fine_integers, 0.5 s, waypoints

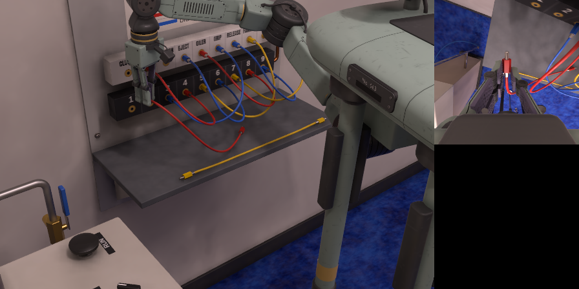R 590 398 1032, 3 3 -100, 54 -84 -1, 14. Base. Camera -605 657 1637, 80 -30 -53, -35 -94 -1
58988,39800,103201,-29923,-8828,-621,1423,0,0,0

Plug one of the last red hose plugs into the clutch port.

67355,39670,104570,-30998,-4261,-692,49,11,33,2
